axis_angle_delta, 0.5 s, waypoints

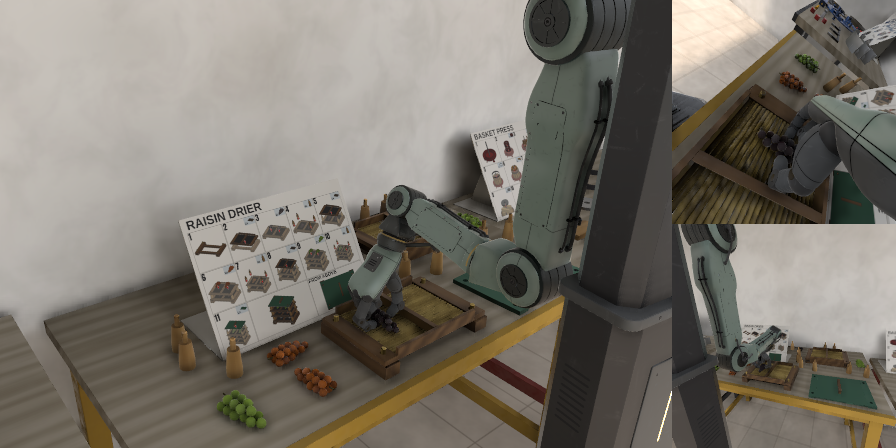R 388 95 42, -1 -17 -99, -13 98 -17, 19, tips 22 29 129, 23 82 131, 8 54 76, -14 51 68. Base. Camera -543 754 782, 79 -46 -41, -50 -87 1

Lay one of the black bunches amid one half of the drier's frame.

position: 0.0 0.0 0.0; rotation: -0.26 -0.85 0.47 0.5; gripper: 2.0; thumb: 0.0 -0.1 0.0; index: 0.0 0.1 0.0; middle: 0.0 0.0 0.0; ring: 0.0 -0.1 0.0
